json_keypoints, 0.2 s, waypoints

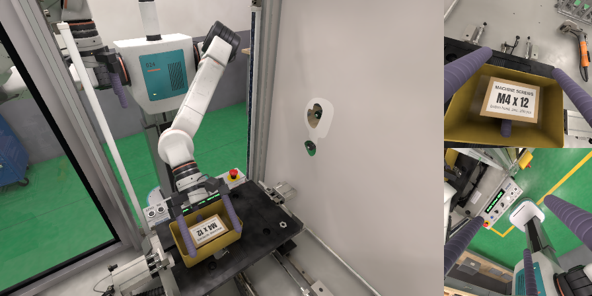R 441 -265 444, 0 0 -100, 0 -100 0, 116. L 808 -160 193, 74 -2 -67, 31 -88 37, 116. Camera 1083 -276 665, -71 40 -58, 52 86 -4
{"right": {"points": [440.7, -265.2, 564.2, 440.8, -196.7, 444.4, 440.6, -332.7, 443.9]}, "left": {"points": [718.5, -156.9, 273.5, 828.5, -219.3, 218.5, 786.8, -100.3, 167.9]}}

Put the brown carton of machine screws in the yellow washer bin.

{"right": {"points": [440.7, -265.0, 564.2, 440.9, -196.7, 444.4, 440.7, -332.7, 444.0]}, "left": {"points": [711.4, -156.6, 281.7, 821.5, -218.8, 226.7, 779.6, -99.8, 176.1]}}
